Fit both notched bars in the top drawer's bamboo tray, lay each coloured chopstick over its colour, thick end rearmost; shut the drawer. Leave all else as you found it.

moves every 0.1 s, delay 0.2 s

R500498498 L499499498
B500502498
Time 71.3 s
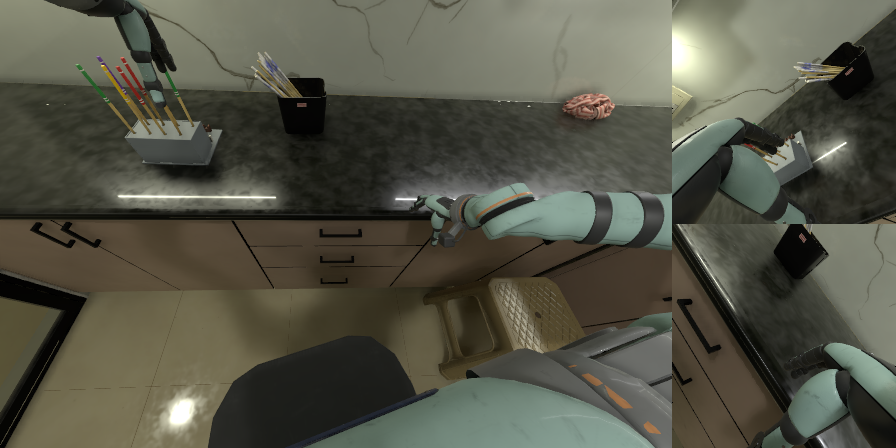C557 R555610321500600500472500596081t513490603i518589604m503589605e627540271 L440542335497600501528501404081t513510603i518411604m503410605e393529269

B501507493
B501514485
B502522478
B503529471
B503535464
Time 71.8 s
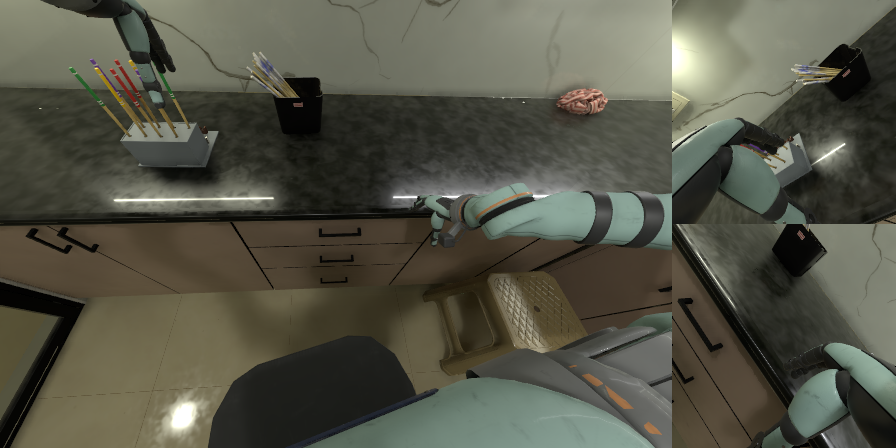C557 R555611321500600500472500596081t513490603i518589604m503589605e626540270 L439542334497600501528501404081t513510603i518411604m503410605e391529269

B504541458
L500498499 B505547453
B506552447
B507557442
B507561438
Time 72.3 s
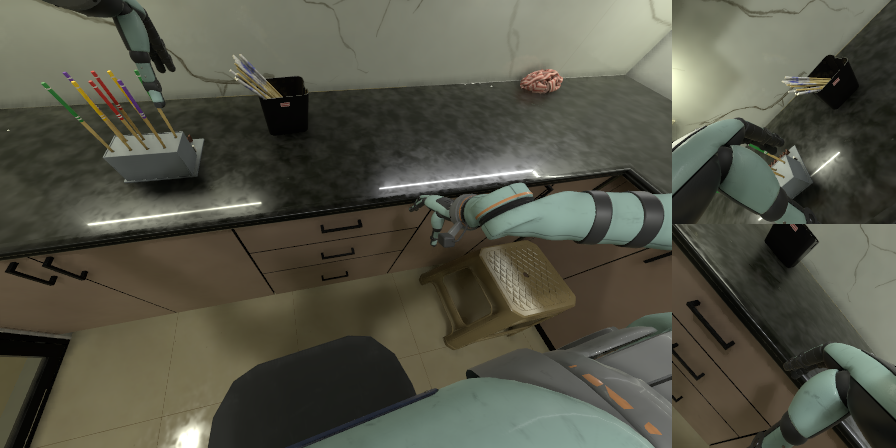C557 R555611321500600500472500596081t513490603i518589604m503589605e628540274 L439542335497600501528501404081t513510603i518411604m503410605e394529268

B508564435
B508567432
B509568431
B509569430
B509570429
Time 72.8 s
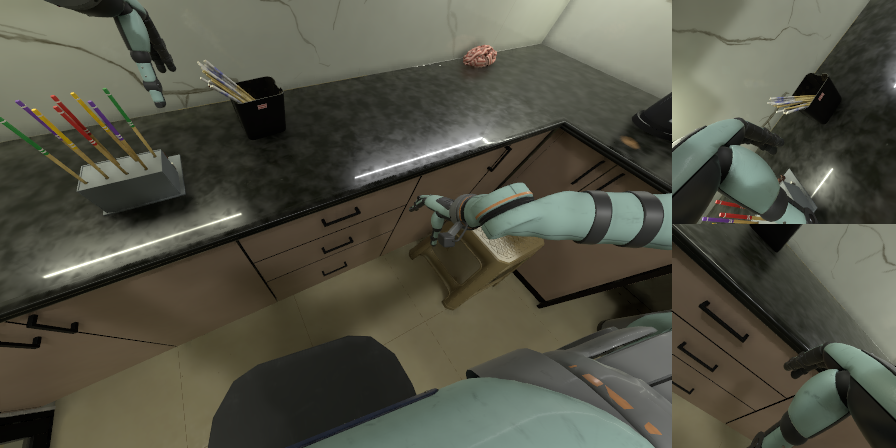C557 R555610322500600500472500596081t513490603i518589604m503589605e627540271 L440542335497600501528501404081t513510603i518411604m503410605e393529270

B509570429
B509568431
B509567432
B508564435
B507560438
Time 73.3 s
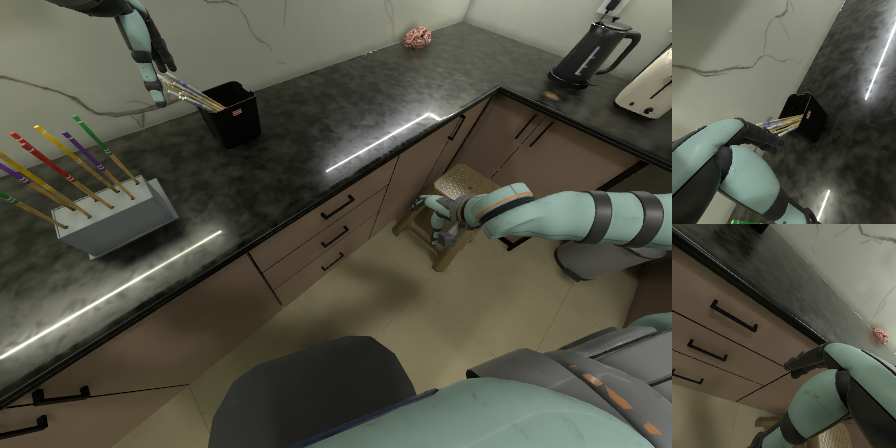C557 R555610322500600500472500596081t513490603i518589604m503589605e629540275 L440542335497600501528501404081t513510603i518411604m503410605e395529268

B507556442
B506552447
B505547453
B504541459
B503535465
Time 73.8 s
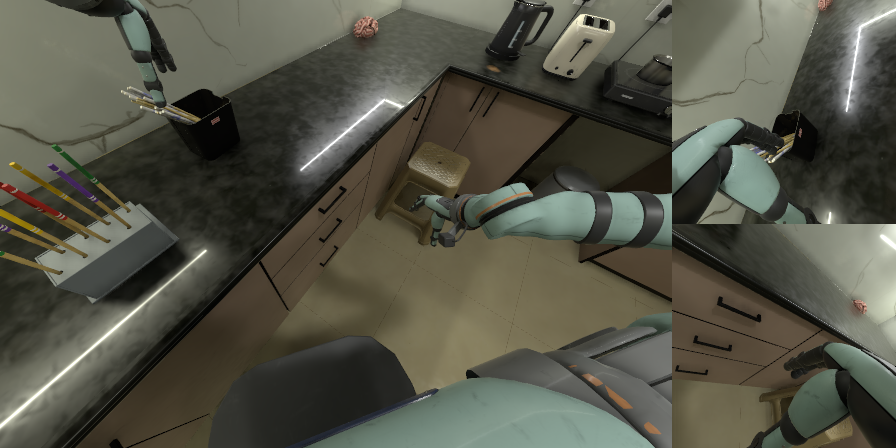C557 R555610321500600500472500596081t513490603i518589604m503589605e628540271 L440542335497600501528501404081t513510603i518411604m503410605e394529270

B503529471
B502521478
B501514485
B501507493
hold
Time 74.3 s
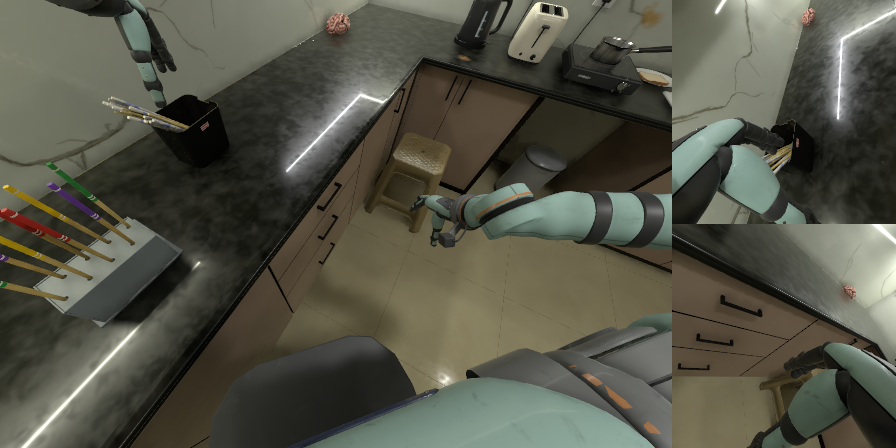C557 R556610321500600500472500596081t513490603i518589604m503589605e628540272 L440542335497600501528501404081t513510603i518411604m503410605e394528269

hold
hold
hold
hold
R490511510499505503500t500503501i500497501m500497500e501553506 Le501502501
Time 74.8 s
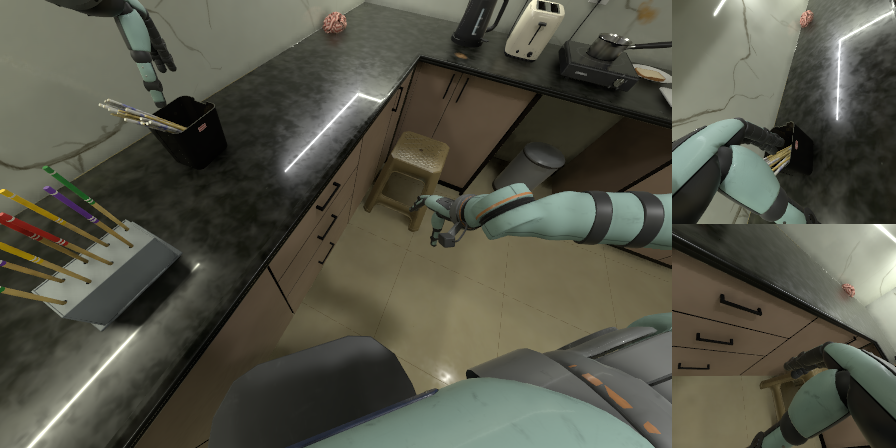C557 R555611321500600500472500596081t513490603i518589604m503589605e627540271 L440542335497600501528501404081t513510603i518411604m503410605e393528269

R479525522497510506500t500508501i500491501m500491500e494588515
R473530526496511508500t500512501i500489501m500488500
R475529525497513509500t500512500i500488500m500488500
R477526523497514510500t500511500i500490500m500488500
R478522521496515510500t500511500i500489500m500488500
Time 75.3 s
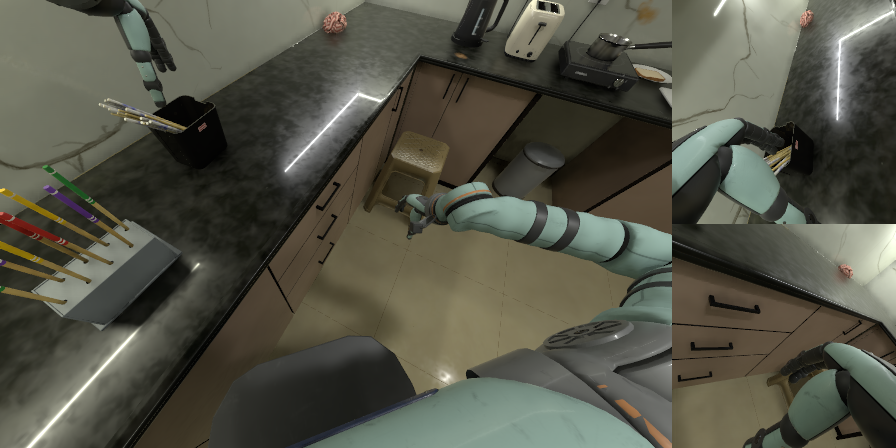C557 R547621331490599496486503599067t513499605i518579606m503579605e623566276 L440542335497600501528501404081t513510603i518411604m503410605e393529269

R481520520496515510500t500513500i500489500m500488500
R484520519497514511500t500504500i500499500m500499500
R486518517496514511500t501516498i500491499m500495499
R487516516496514511500t500502500i500496500m500496500
R487514515496514511500t500501500i500497500m500499500
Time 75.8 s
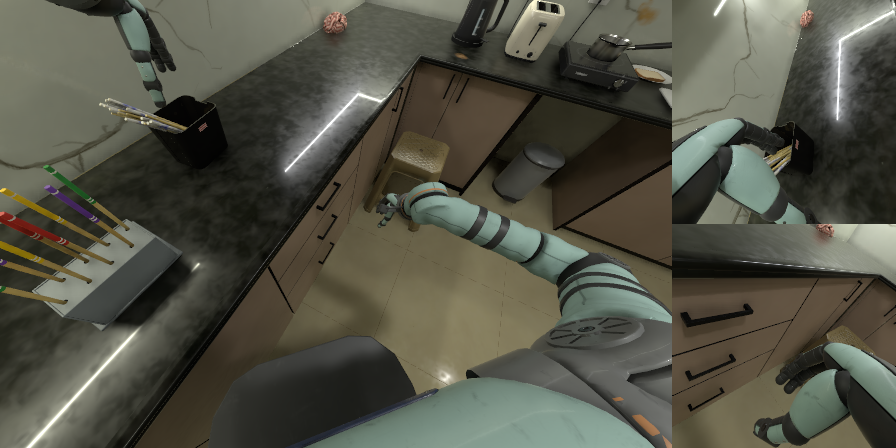C557 R536634343470595493512512599040t513514605i518566606m503566605e612587281 L440542334497600501528501404081t513510603i518411604m503410605e393528269

R487513514495514511500t501513497i500489498m500494499
R488512514495514511500t500499500i500499500m500498500
R489511513495513511500i500502500m500499500
R490510513495513511500
R490509513495513511500
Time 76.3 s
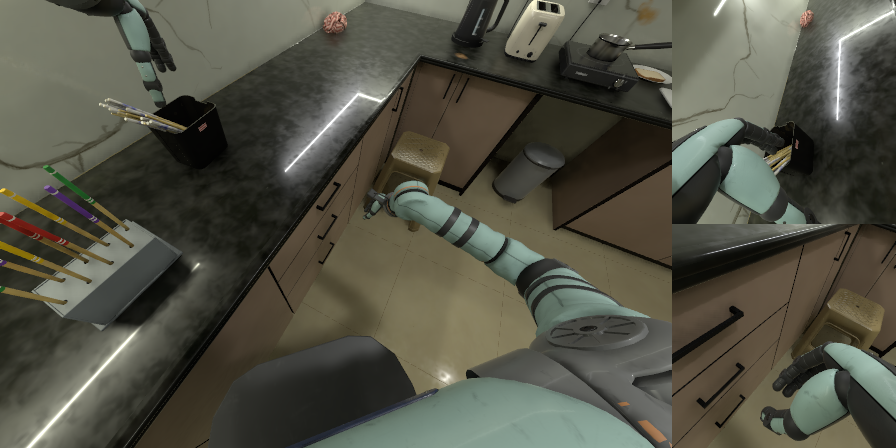C557 R528643352447584494535528589026t513521604i518559605m503560605e600599283 L440542334497600501528501404081t513510603i518411604m503410605e393528269

R491509511494513511500
R492509510494513511500
R492507509494513511500
R492506509493512511500
R493506509493512510500
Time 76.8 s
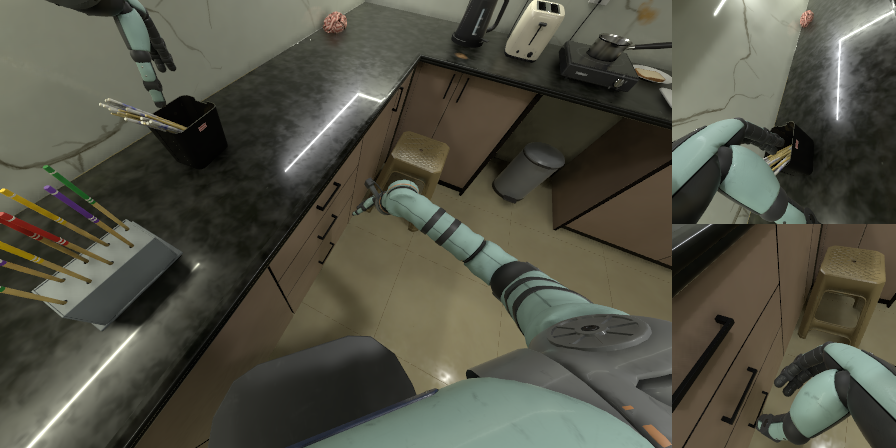C557 R523648359430572499546546576031t513518604i518561605m503561605e593604283 L440542334497600501528501404081t513510603i518411604m503410605e393528269

R493505509493512510500
R493504508492512511500
R494503507492512510500
R494502506492512510500
R494502505491512510500
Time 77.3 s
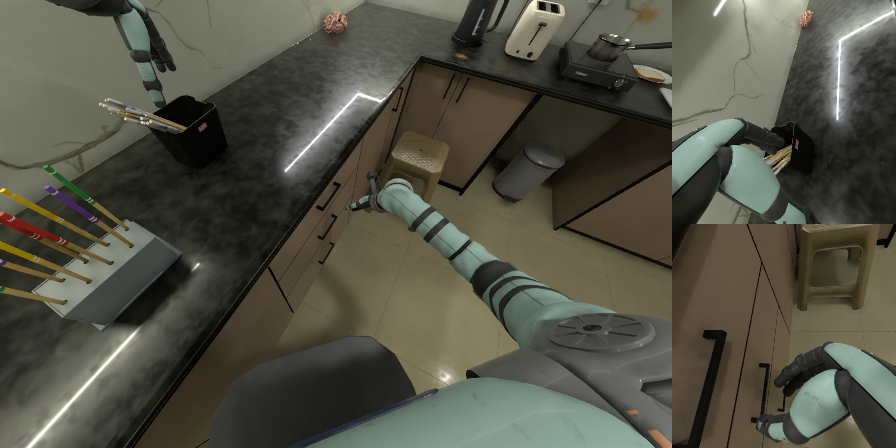C557 R519651365417555508550568554031t513517604i518561605m503561605e585607285 L440542334497600501528501404081t513510603i518411604m503410605e393528269

R495502506491512510500
R494501505491512510500
R494499504491512509500
R495498504491512509500
R495498503491512509500
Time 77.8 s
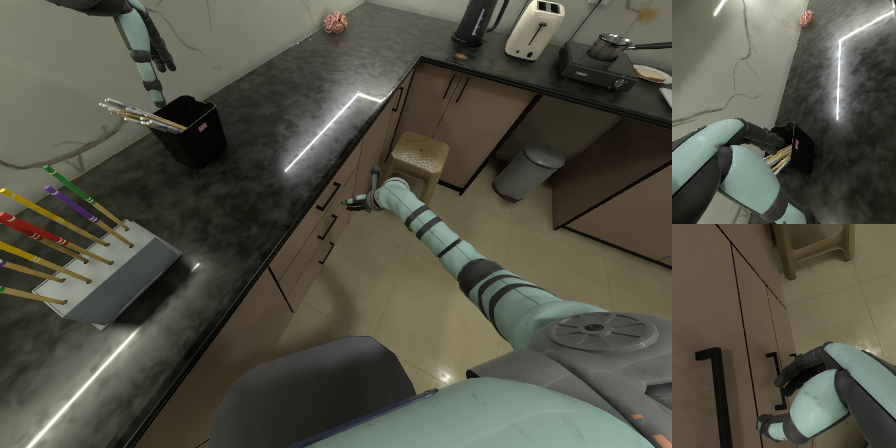C557 R515652369411541520545585529031t513517604i518561605m503561605e579609286 L440542334497600501528501404081t513510603i518411604m503410605e393528269

R495497502490512509500
R495494502490512509500
R495493501490512509500
R496493499491511508500
R497493498492510506500
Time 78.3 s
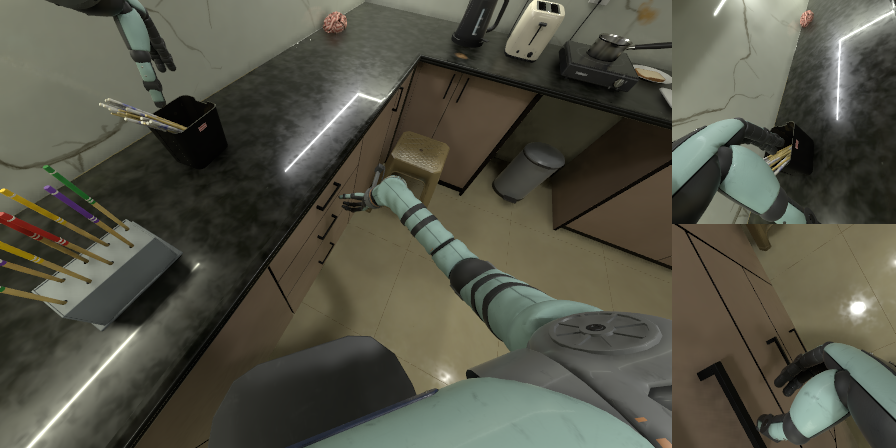C557 R513651371411530534532595502031t513517604i518561605m503561605e576610287 L440542334497600501528501404081t513510603i518411604m503410605e393528269

R498493498494508505500
R499493499496505504500
R500495499497503502500
hold
hold
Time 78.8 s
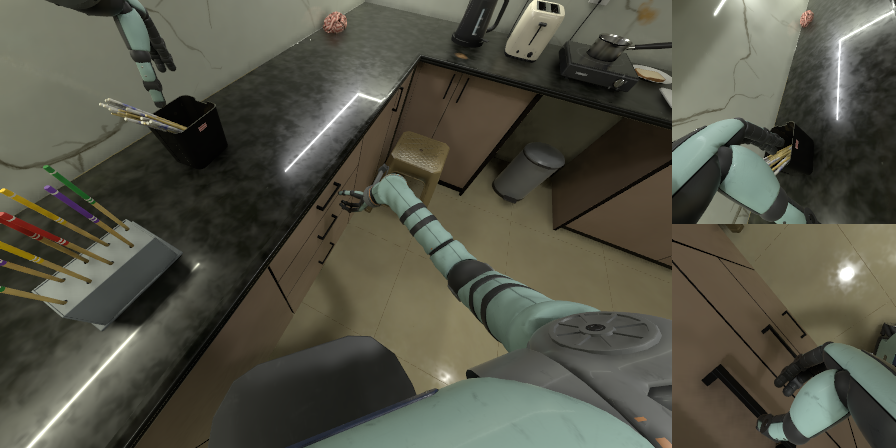C557 R512648371413526542524597489031t513517604i518561605m503561605e575610286 L440542334497600501528501404081t513510603i518411604m503410605e393528269

hold
hold
R500497498
hold
R500497498
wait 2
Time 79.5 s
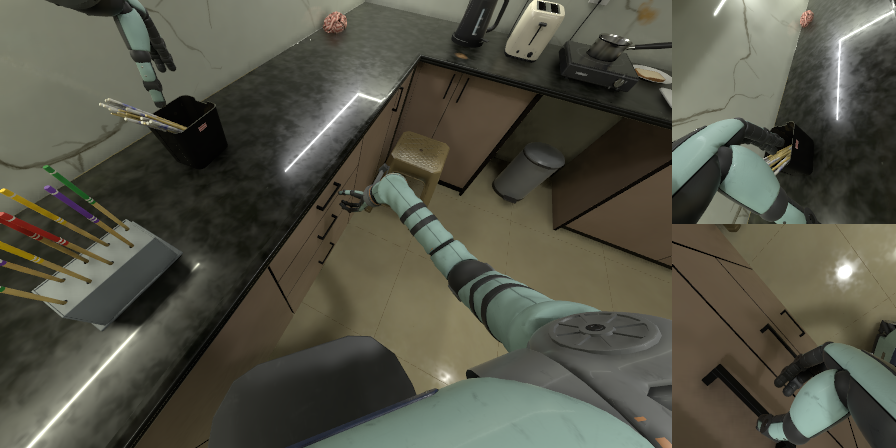C557 R512648371413526542523596488031t513517604i518561605m503561605e575610286 L440542334497600501528501404081t513510603i518411604m503410605e393528269

R486503504
R474508508
R476508508
R483505506
R491501503
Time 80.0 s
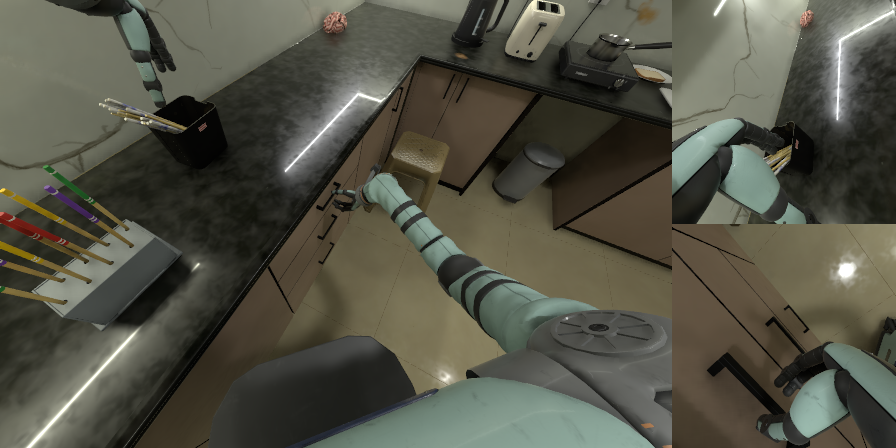C557 R504651374413526542523596488031t513517604i518561605m503561605e568609290 L440542334497600501528501404081t513510603i518411604m503410605e393528269

hold
hold
hold
Rt500503500i500497500m500498500
Rt500505500i500495500m500495500
hold
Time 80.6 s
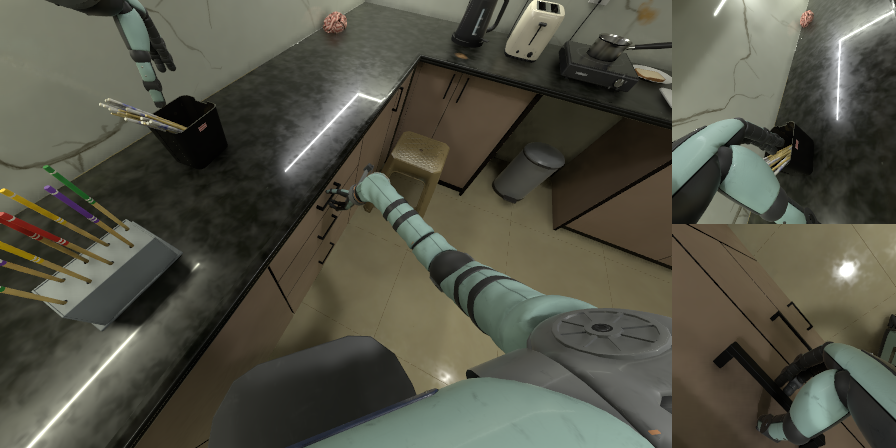C557 R502651375413526542523596488031t513518604i518561605m503561605e566609291 L440542334497600501528501404081t513510603i518411604m503410605e393528269

Rt500504500i500495500m500495500
Rt500504500i500495500m500495500
Rt500504500i500495500m500495500
Rt500504500i500495500m500495500
Rt500504500i500495500m500495500
